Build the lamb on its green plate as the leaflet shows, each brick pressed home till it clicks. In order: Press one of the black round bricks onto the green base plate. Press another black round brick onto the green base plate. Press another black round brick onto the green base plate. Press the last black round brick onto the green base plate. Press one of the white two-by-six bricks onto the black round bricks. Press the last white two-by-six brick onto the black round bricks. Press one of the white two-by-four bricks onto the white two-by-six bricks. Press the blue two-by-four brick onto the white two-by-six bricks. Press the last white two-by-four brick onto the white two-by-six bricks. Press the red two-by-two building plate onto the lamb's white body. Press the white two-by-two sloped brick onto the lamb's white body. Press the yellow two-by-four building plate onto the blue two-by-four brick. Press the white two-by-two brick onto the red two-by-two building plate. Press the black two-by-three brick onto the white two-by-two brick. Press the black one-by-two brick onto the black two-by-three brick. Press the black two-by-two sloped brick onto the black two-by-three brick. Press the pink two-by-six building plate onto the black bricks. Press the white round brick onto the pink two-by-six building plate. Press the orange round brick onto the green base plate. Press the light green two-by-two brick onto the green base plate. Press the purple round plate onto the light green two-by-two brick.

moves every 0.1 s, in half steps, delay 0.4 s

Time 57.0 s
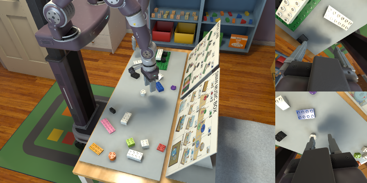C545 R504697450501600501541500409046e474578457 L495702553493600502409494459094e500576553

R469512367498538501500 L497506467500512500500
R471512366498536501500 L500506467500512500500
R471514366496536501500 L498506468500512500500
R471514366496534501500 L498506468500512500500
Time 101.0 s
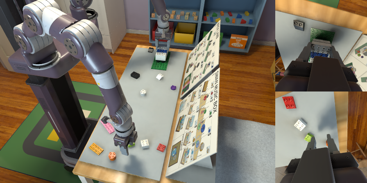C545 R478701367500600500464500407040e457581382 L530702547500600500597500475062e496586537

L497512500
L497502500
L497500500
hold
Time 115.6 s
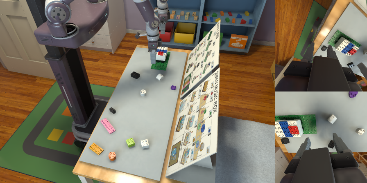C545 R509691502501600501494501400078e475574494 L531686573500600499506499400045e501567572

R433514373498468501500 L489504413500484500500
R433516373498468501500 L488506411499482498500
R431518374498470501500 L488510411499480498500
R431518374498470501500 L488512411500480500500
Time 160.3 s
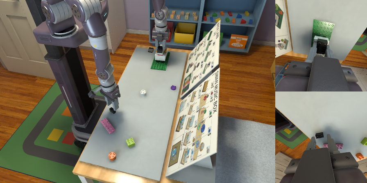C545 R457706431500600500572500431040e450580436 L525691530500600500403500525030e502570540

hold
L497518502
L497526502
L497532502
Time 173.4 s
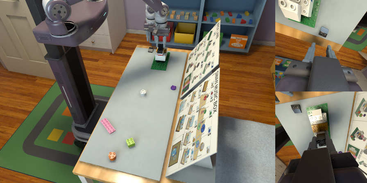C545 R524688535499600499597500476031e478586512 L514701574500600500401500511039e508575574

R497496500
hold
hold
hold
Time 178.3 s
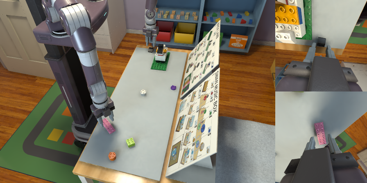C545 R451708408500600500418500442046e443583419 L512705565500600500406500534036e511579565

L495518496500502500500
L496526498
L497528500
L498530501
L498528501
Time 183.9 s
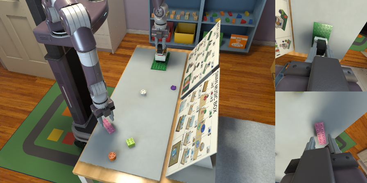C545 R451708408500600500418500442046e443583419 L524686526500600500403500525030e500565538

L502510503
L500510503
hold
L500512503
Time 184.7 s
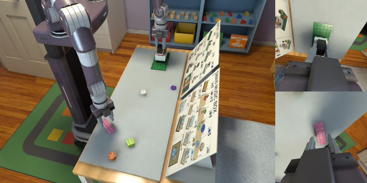C545 R451708408500600500418500442046e443584419 L524686526500600500403500525030e501565538

hold
hold
L499516506
L498502504
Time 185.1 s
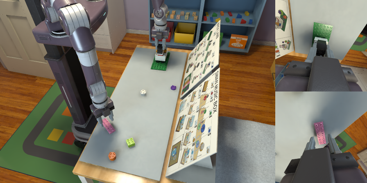C545 R450708409501600500418501442046e444584419 L524687526501600500403500525031e501566537

L498498504
hold
hold
hold
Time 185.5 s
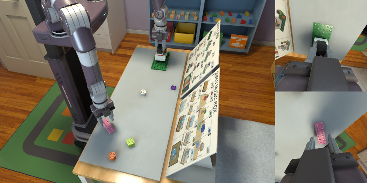C545 R451708409500600500418500442046e444584419 L524688526500600500403500525031e501567537

hold
hold
L501512502
L500520503
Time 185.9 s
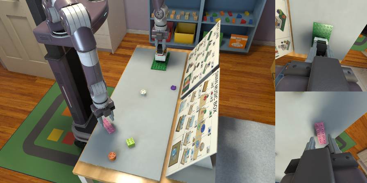C545 R451708408500600500418500442046e443583419 L524688526500600500403500525031e501567538

L500522503
L500526503
L500528503
L500524503
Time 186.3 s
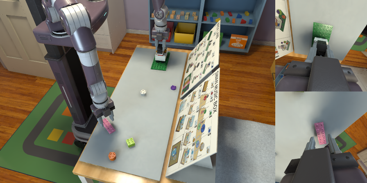C545 R451708408500600500418500442046e443583419 L524688526500600500403500525031e501567537

L497510502
L497498502
L498496501
hold
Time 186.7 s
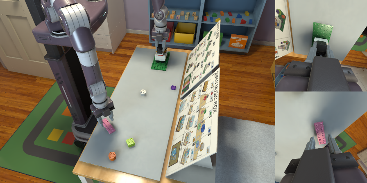C545 R451708409501600500418501442046e444584419 L524689526500600500403500525031e502568537

L497498502
hold
hold
hold
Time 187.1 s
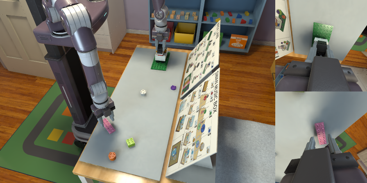C545 R451708408500600500418500442046e443583419 L524689526500600500403500525031e501567537

L500504503
L500506503
hold
hold
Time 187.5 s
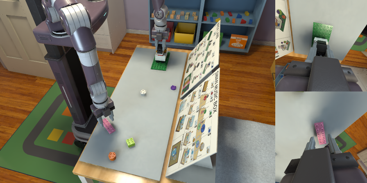C545 R451708408500600500418500442046e443583419 L524688526500600500403500525031e501567537

hold
L498504501
L498506501
L500504503
L502504503
L501504504
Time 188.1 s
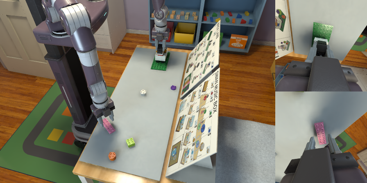C545 R451708408500600500418500442046e443583419 L524689526500600500403500525031e501568537

L499504506
L496504505
L494504505
L492504503
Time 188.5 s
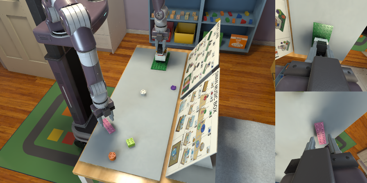C545 R451708408500600500418500442046e443583419 L524689526500600500403500525031e502568538

L493504500
L494504499
L498504497
L499504496
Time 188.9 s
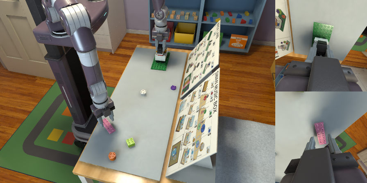C545 R451708408500600500418500442046e443583419 L524689526500600500403500525031e501568538

L503504498
L504504502
L502504506
hold
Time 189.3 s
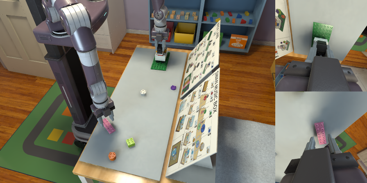C545 R451708409500600500418500442046e443583419 L524689526500600500403500525031e501568537

L496504505
hold
hold
hold
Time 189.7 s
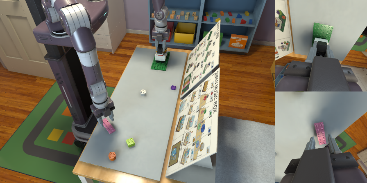C545 R451708408500600500418500442046e443583419 L525689526500600500403500525031e501568537

L495512504
L495520504
L495526504
L495532504
hold
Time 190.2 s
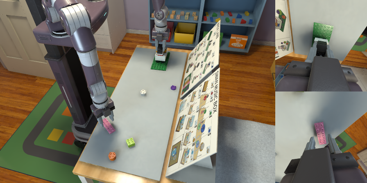C545 R451708408500600500418500442046e443583419 L524689526500600500403500525031e501568537

hold
L496522505
L496512505
L495510504
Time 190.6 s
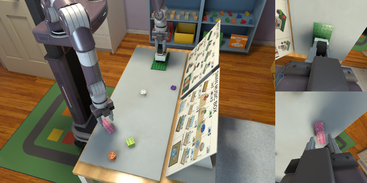C545 R450708409501600500418501442046e444584419 L524689526501600500403501525031e502569537

hold
hold
hold
L498502501
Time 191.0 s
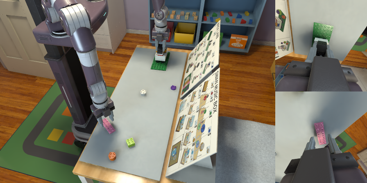C545 R451708408500600500418500442046e444584419 L524689526500600500403500525031e502568537

hold
hold
hold
L500502503500500500510
L500502503500500500509
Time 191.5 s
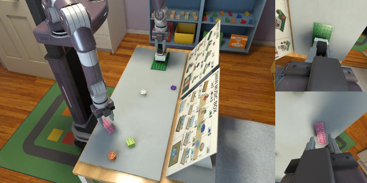C545 R451708408500600500418500442046e443583419 L524689526500600500403500525031e501568537

hold
hold
hold
L497490502
L495474504
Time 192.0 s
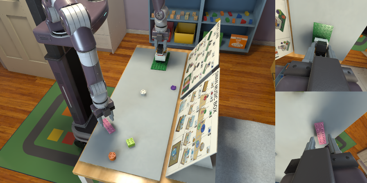C545 R451708408500600500418500442046e443583419 L525689526500600500403500525040e501568537

L495472504
L500480503
L500490503
hold
hold
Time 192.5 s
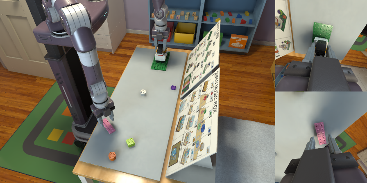C545 R451708408500600500418500442046e443583419 L524687526500600500403500525040e500565538

L498502501500500500460
hold
hold
hold
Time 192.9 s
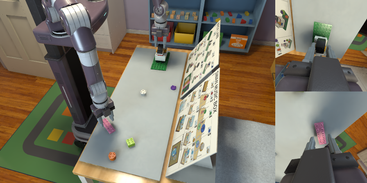C545 R451708408500600500418500442046e443583419 L524683526500600500403500525040e499563538

hold
L500508503
L500514503
L500520503
L500526503
L500532503
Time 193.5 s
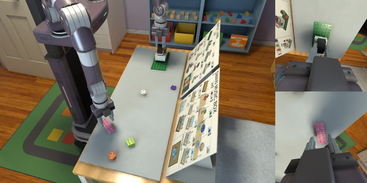C545 R451708408500600500418500442046e443583419 L524683526500600500403500525027e499563538

L500538503
hold
L500538503
L500530503
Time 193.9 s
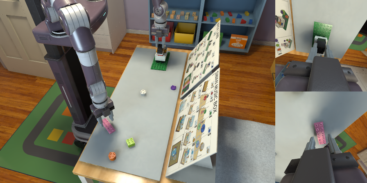C545 R450708409501600500418501442046e444584419 L524684526501600500403501525027e500563538

L500520503
L500516503498500504500
hold
hold
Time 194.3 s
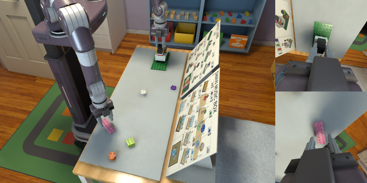C545 R450708409501600500418501442046e444584419 L524684526502600501403502525027e500564538

L500522503
L500526503
L500528503
L500532503
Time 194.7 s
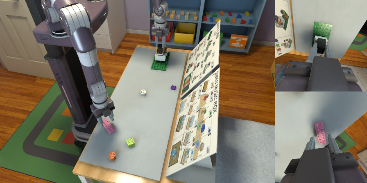C545 R451708409500600500418500442046e444584419 L524684526500600500403500525027e500563538

hold
L500530503
L500520503
L500508503
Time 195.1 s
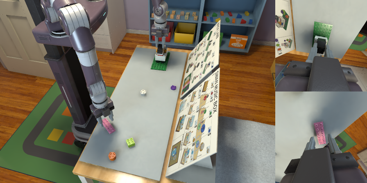C545 R450708409501600500418501442046e444583419 L524684526501600500403501525027e500564538

L500506503
hold
hold
hold
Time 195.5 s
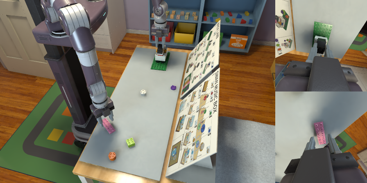C545 R451708409501600500418501442046e444584419 L524684526501600500403501525027e500563538

L497492502
L497480502
L498482501
hold
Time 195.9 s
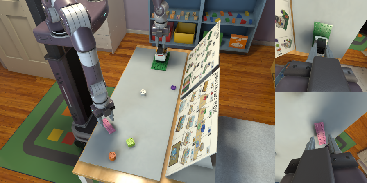C545 R451708408500600500418500442046e443583419 L524684526500600500403500525027e500563538

hold
hold
L500502503500500500512
hold
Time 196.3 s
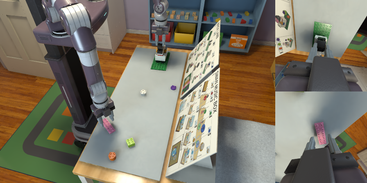C545 R451708408500600500418500442046e443583419 L524680526500600500403500525027e498560539

hold
hold
hold
hold
hold
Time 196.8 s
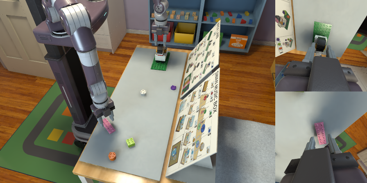C545 R451708408500600500418500442046e443583419 L524680526500600500403500525039e498560539

hold
L497510500500498500500
L498516497500496500500
L498522497
L498524501
L498522501499500498500
L500514503
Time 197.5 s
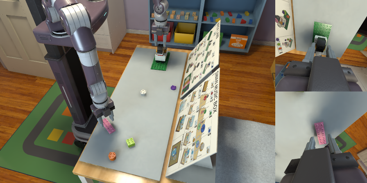C545 R451708408500600500418500442046e443583419 L524681526500600500403500524039e498561539

L500506503
hold
L498502501
hold
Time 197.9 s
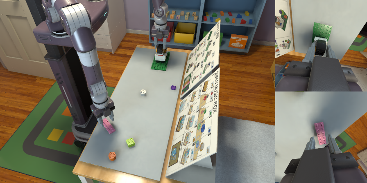C545 R451708408500600500418500442046e443583419 L524686525500600500403500524039e500565537

L498502501500500500460
hold
hold
hold
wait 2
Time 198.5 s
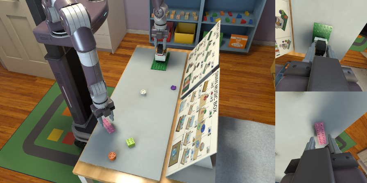C545 R451708408500600500418500442046e443583419 L524686525500600500403500524031e500565537

hold
L500498503
L500496503
hold
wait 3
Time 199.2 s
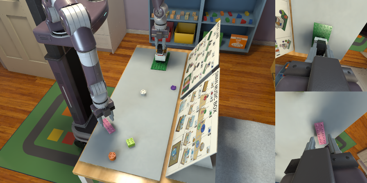C545 R451708408500600500418500442046e443583419 L524685525500600500403500524030e500565537

hold
L498504504
L496506505
L497506502
L500506500
L503504500
L502504503
L501504504
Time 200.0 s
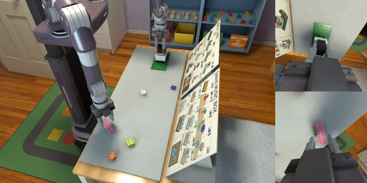C545 R451708408500600500418500442046e443583419 L524686526500600500403500524030e500565538

L499504506
L498504504
L497506502
L497514502
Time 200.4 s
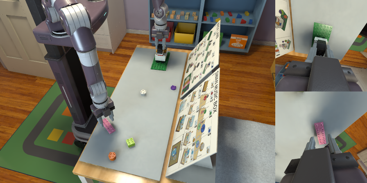C545 R451708408500600500418500442046e443583419 L524686525500600500403500524030e500565537

L498522501
L500526503
L500526503
hold
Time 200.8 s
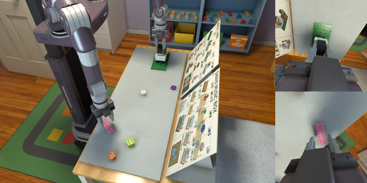C545 R451708408500600500418500442046e443583419 L524686526500600500403500523030e500565538

hold
L498512504
L498502504
L498500504
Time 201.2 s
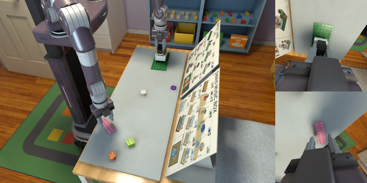C545 R450708409501600500418501442046e444584419 L524688526501600500403501524031e501567537

hold
L497500502
hold
hold
